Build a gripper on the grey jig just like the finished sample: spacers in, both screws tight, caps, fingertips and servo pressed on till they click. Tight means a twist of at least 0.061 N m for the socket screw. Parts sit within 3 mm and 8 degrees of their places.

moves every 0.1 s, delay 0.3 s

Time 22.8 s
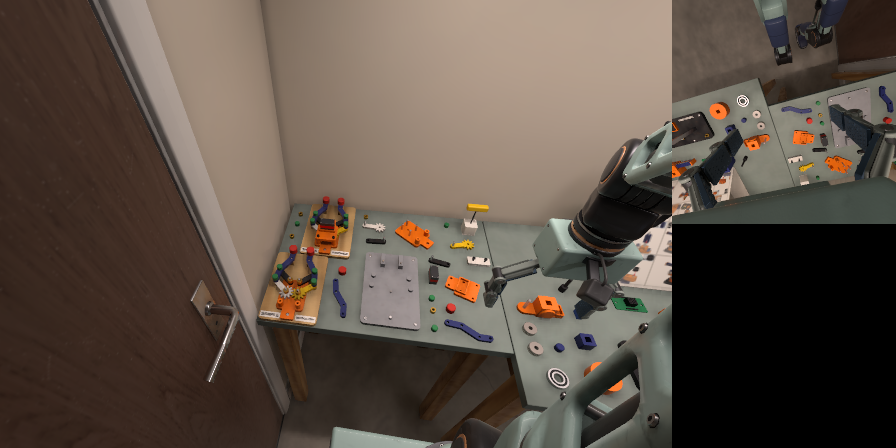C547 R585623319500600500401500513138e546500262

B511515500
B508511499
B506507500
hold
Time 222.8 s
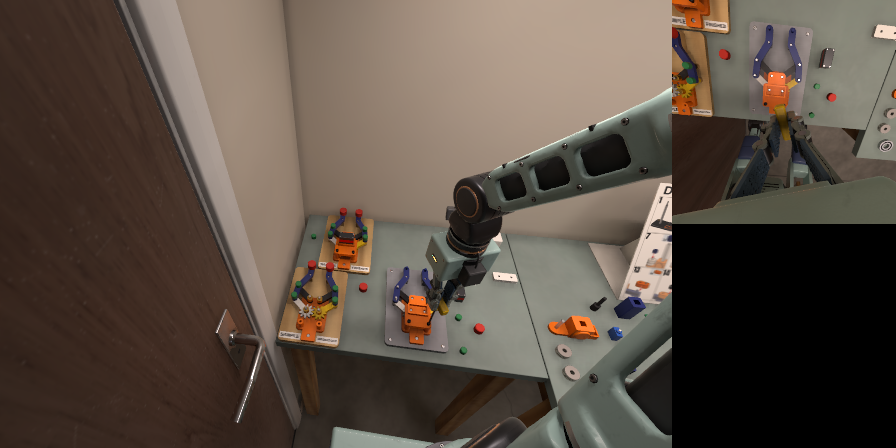C547 R554644335500600500597500524014e571509278

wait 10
R500501500
R500500500
hold
hold
hold
R501500501
hold
R501500501
R501499500
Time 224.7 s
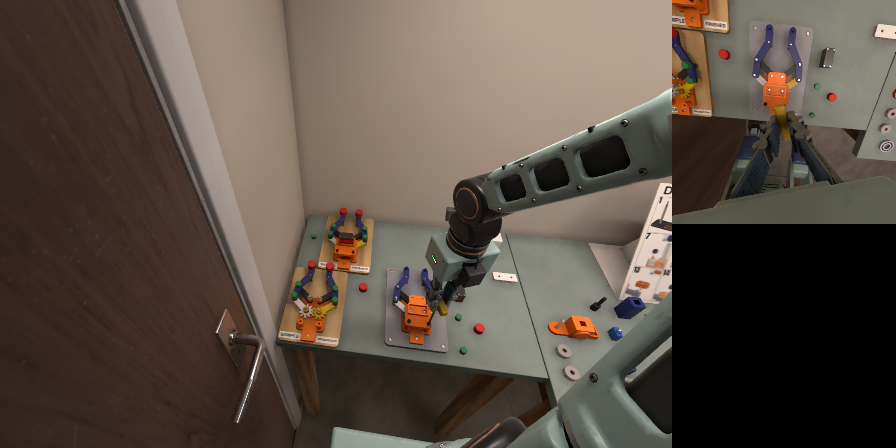C547 R554645334500600500597500524014e571509278

hold
hold
hold
R500501500
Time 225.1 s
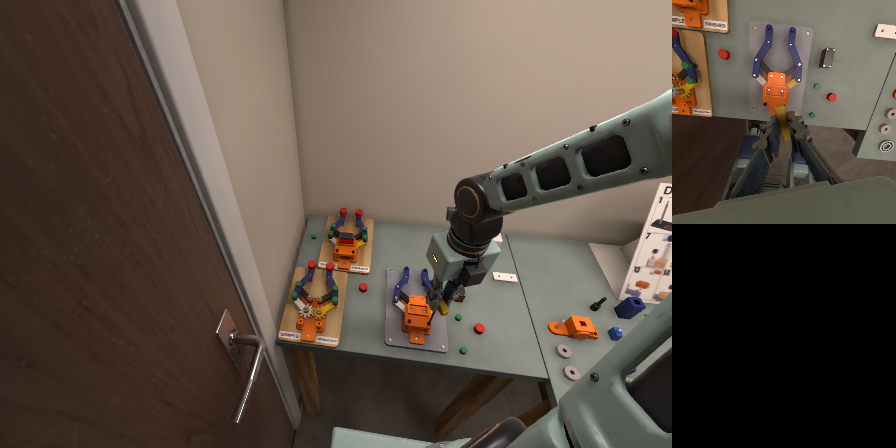C547 R554644335500600500597500524014e571509278

R500502500
R500503500
R500503500500502500500
R500502500500506500500
R500502500500508500500
R500502500500509500500
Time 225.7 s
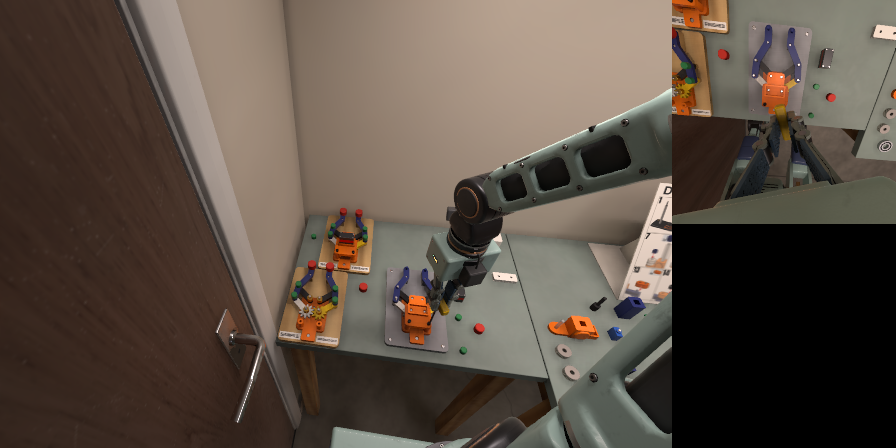C546 R554644335500600500597499524014e571509279

R500502500500509500500
R500502500500509500500
R500502500500510500500
R500502500500510500500
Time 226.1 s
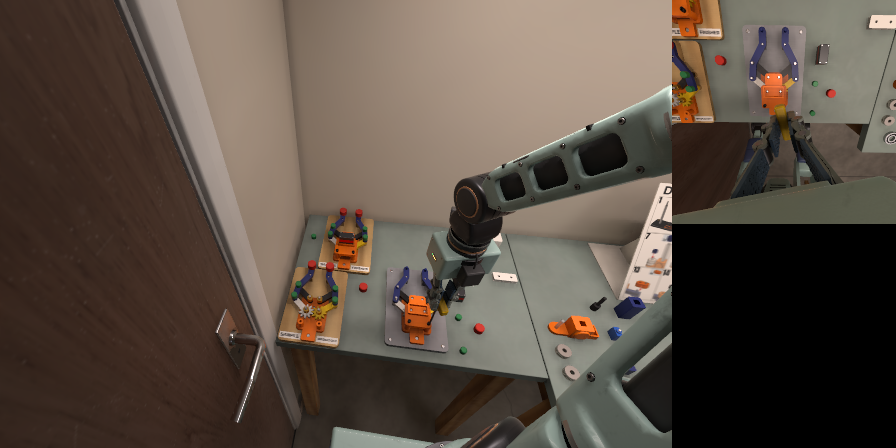C547 R554644335501600500599499514014e570508279

R500502500500509500500
R500502500500510500500
R500502500500510500500
R500502500500509500500
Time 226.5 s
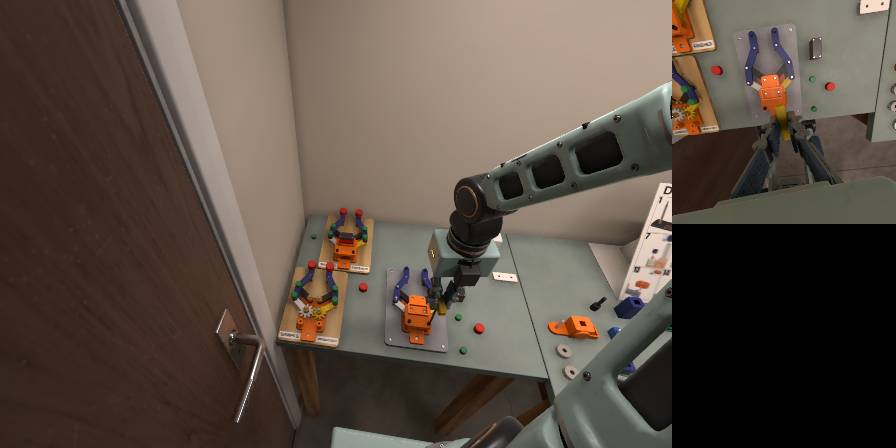C547 R554644335501600500600499502014e569508279

R500500500500507500500
R500499500500504500500
hold
R500499500
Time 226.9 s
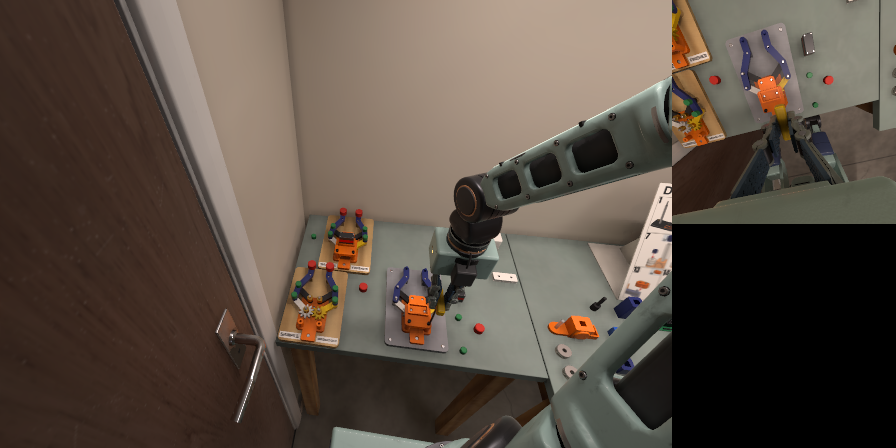C547 R554644335501600500599499486014e567508279

R499499500
hold
R499500499
R500500499
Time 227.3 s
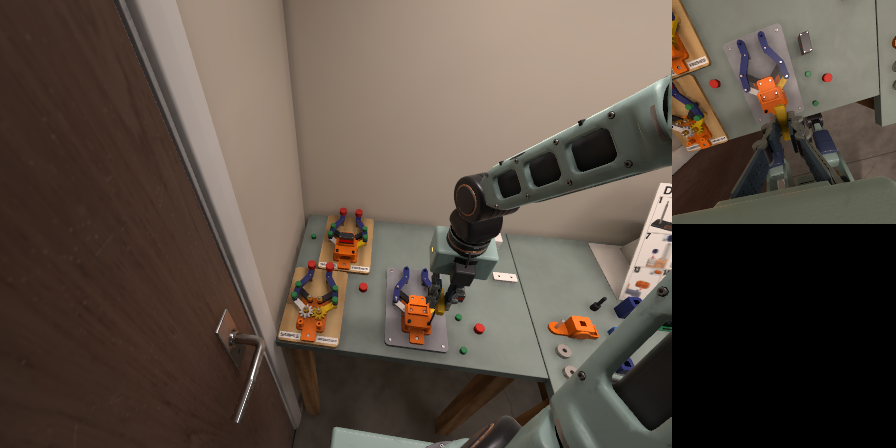C547 R554644335501600500599499483014e567507279

R500500499
hold
hold
hold
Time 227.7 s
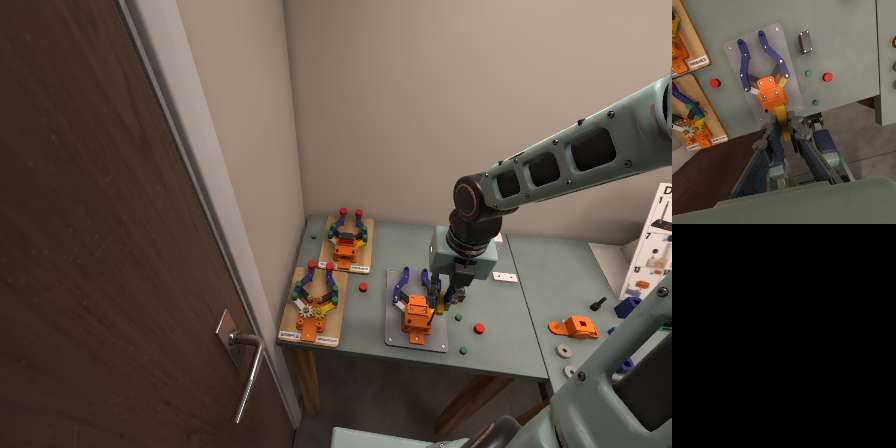C547 R554644334501600500599499483014e566507279

hold
R500501500
R500502500
R500502500
R500502500500499500500
R500502500500495500500
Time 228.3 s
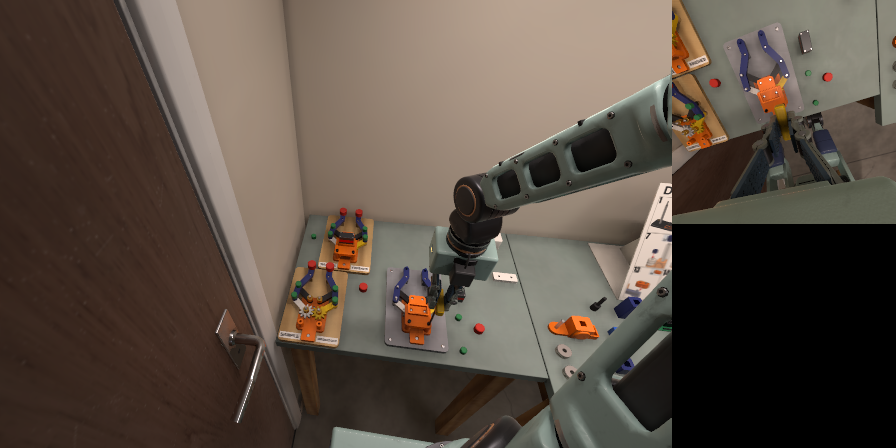C547 R554644334501600500599499483014e566507279

R500502500500492500500
R500502500500491500500
R500502500500490500500
R501502500500490501500
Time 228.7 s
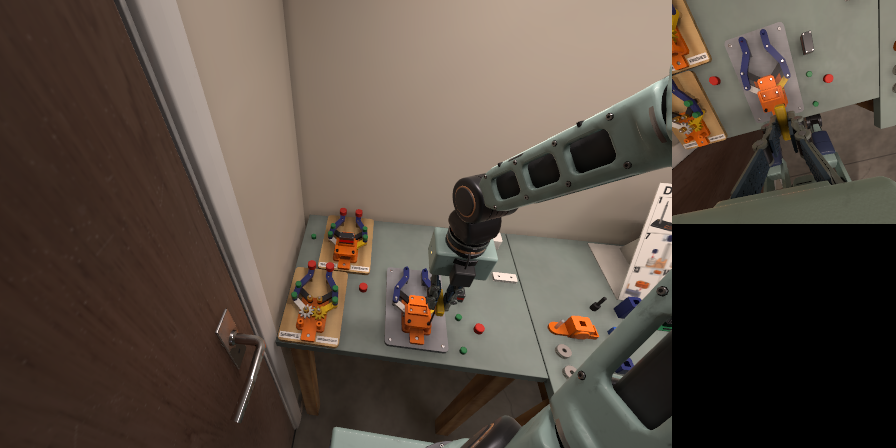C547 R554644334501600500599499486014e567507279

R501502500500491501500
R500502500500491500500
R500502500500491500500
R500502500500490500500
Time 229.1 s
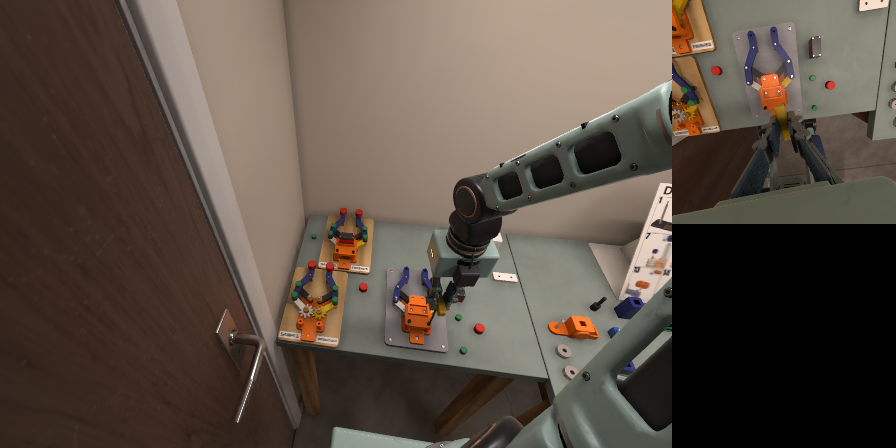C547 R554644334500600500600500502014e568508279

R500502500500490500500
R500502500500491500500
R500500500500493500500
R500499500500496500500
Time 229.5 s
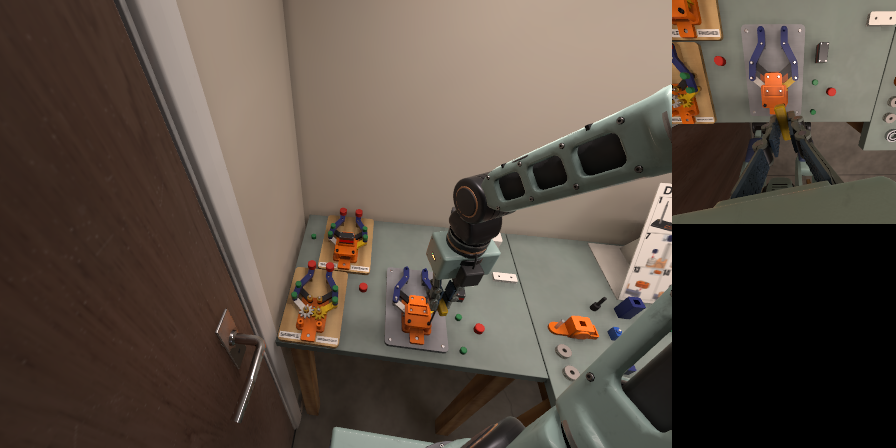C547 R554644334501600500599499516014e570508279

hold
R499498500
hold
hold
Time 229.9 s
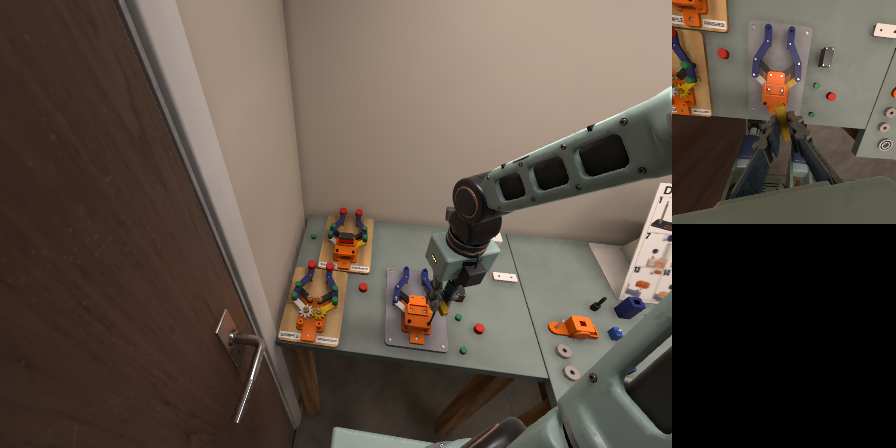C547 R554644334501600500597499524014e571509278

hold
R500500501
hold
hold
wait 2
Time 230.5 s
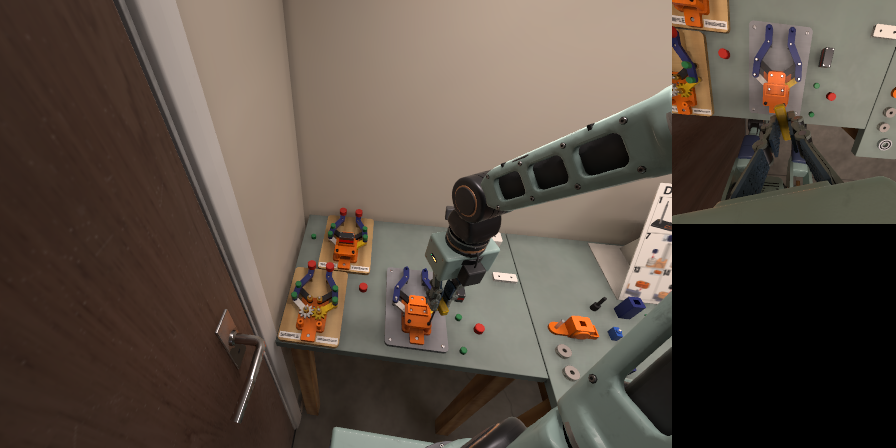C547 R554644334501600500597499524014e570508278

hold
R500501500
R499502499
R499503499
R500502500500502500500
R501502500500505501500
R501502500500508501500
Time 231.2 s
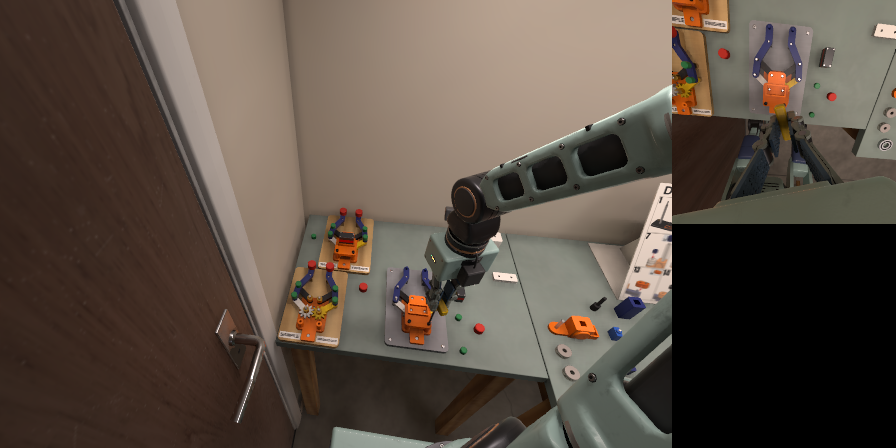C547 R553644334501600500597499524014e571509279

R500502500500509500500
R499502500500509499500
R500502500500510500500
R500502500500510500500
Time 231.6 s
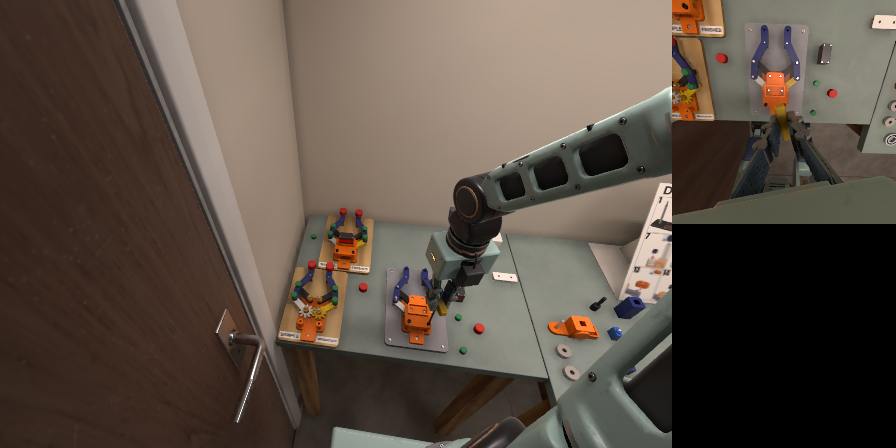C547 R554644334500600500599500516014e571509279

R500502500500509500500
R500502500500509500500
R500502500500510500500
R500502500500510500500
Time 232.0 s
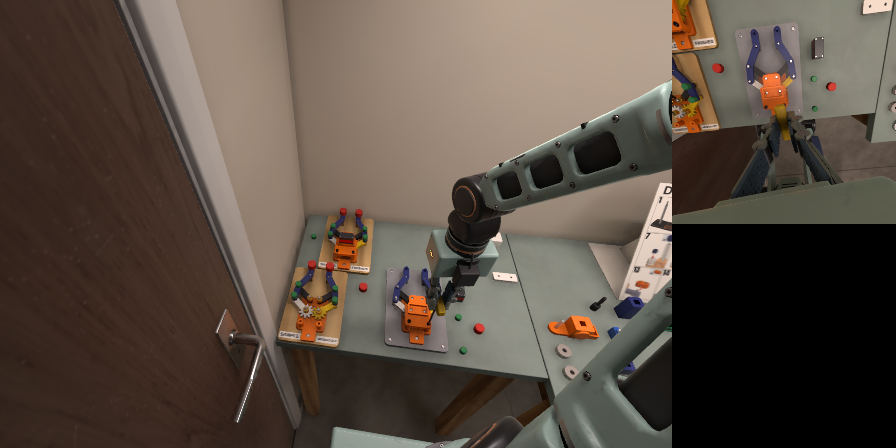C547 R553644334501600500600499502014e569508279

R501502500500509500500
R500500500500497500500
hold
hold
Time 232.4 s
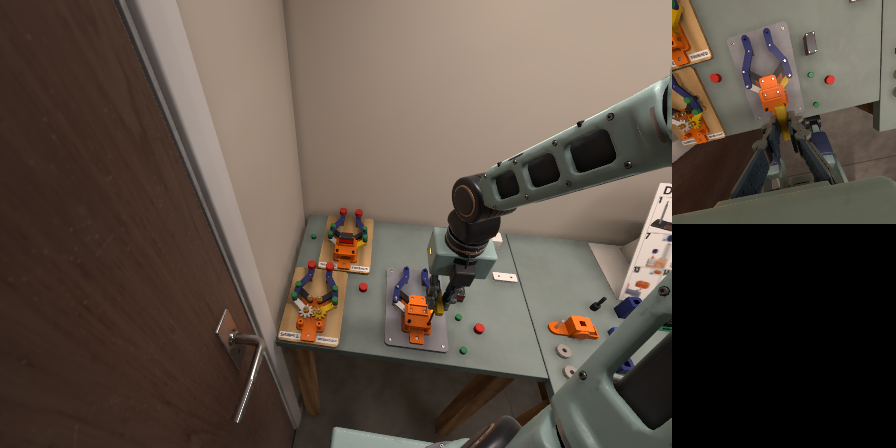C547 R553644334500600500599500489014e567508279

hold
hold
hold
R500499500
R500498500
